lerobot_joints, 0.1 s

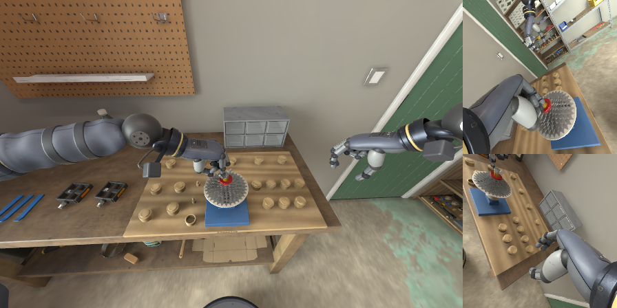R joints 110 84 -92 120 103 -67 -4, 442 -310 226, 0 0 -100, 76 65 0, 47, tips 15 15 124, 24 78 125, 7 78 125, -10 41 66, -21 39 59. L joints 99 54 -92 124 104 -40 -8, 426 45 206, 7 -25 -97, -25 93 -26, 0, tips 21 -44 80, 16 -53 126, 6 -43 74, -10 -40 67, -22 -39 59. Torso joints 703. Base. Camera 134 2 543, 75 3 -66, 3 -100 0
{"right_j1.pos": 109.9, "right_j2.pos": 84.2, "right_j3.pos": -92.0, "right_j4.pos": 119.7, "right_j5.pos": 102.8, "right_j6.pos": -67.5, "right_j7.pos": -3.6, "right_grip.pos": 49, "right_thumb_x.pos": 15.1, "right_thumb_y.pos": 15.4, "right_thumb_z.pos": 124.4, "right_index_x.pos": 24.0, "right_index_y.pos": 78.0, "right_index_z.pos": 125.5, "right_middle_x.pos": 6.5, "right_middle_y.pos": 77.8, "right_middle_z.pos": 125.1, "right_ring_x.pos": -9.9, "right_ring_y.pos": 40.6, "right_ring_z.pos": 65.8, "right_little_x.pos": -21.0, "right_little_y.pos": 39.3, "right_little_z.pos": 59.3, "left_j1.pos": 99.1, "left_j2.pos": 53.9, "left_j3.pos": -91.8, "left_j4.pos": 124.0, "left_j5.pos": 103.5, "left_j6.pos": -39.8, "left_j7.pos": -7.6, "left_grip.pos": 0, "left_thumb_x.pos": 21.1, "left_thumb_y.pos": -44.3, "left_thumb_z.pos": 80.1, "left_index_x.pos": 16.3, "left_index_y.pos": -53.2, "left_index_z.pos": 126.1, "left_middle_x.pos": 6.1, "left_middle_y.pos": -43.4, "left_middle_z.pos": 74.2, "left_ring_x.pos": -9.9, "left_ring_y.pos": -40.3, "left_ring_z.pos": 66.5, "left_little_x.pos": -22.2, "left_little_y.pos": -38.6, "left_little_z.pos": 59.5, "t1.pos": 703.4, "forward.pos": 0.0, "left.pos": 0.0, "turn_left.pos": 0.0}

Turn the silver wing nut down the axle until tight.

{"right_j1.pos": 109.8, "right_j2.pos": 84.0, "right_j3.pos": -92.1, "right_j4.pos": 119.5, "right_j5.pos": 102.7, "right_j6.pos": -67.5, "right_j7.pos": -3.6, "right_grip.pos": 49, "right_thumb_x.pos": 15.3, "right_thumb_y.pos": 15.6, "right_thumb_z.pos": 124.4, "right_index_x.pos": 24.0, "right_index_y.pos": 78.2, "right_index_z.pos": 125.5, "right_middle_x.pos": 6.5, "right_middle_y.pos": 77.8, "right_middle_z.pos": 125.1, "right_ring_x.pos": -9.9, "right_ring_y.pos": 40.6, "right_ring_z.pos": 65.9, "right_little_x.pos": -21.5, "right_little_y.pos": 39.3, "right_little_z.pos": 58.7, "left_j1.pos": 97.6, "left_j2.pos": 53.6, "left_j3.pos": -90.7, "left_j4.pos": 120.2, "left_j5.pos": 106.6, "left_j6.pos": -41.2, "left_j7.pos": -12.6, "left_grip.pos": 0, "left_thumb_x.pos": 21.1, "left_thumb_y.pos": -44.4, "left_thumb_z.pos": 80.0, "left_index_x.pos": 16.7, "left_index_y.pos": -49.6, "left_index_z.pos": 124.9, "left_middle_x.pos": 6.3, "left_middle_y.pos": -43.0, "left_middle_z.pos": 74.5, "left_ring_x.pos": -9.9, "left_ring_y.pos": -40.3, "left_ring_z.pos": 66.4, "left_little_x.pos": -22.1, "left_little_y.pos": -38.6, "left_little_z.pos": 59.4, "t1.pos": 703.4, "forward.pos": 0.0, "left.pos": 0.0, "turn_left.pos": 0.0}
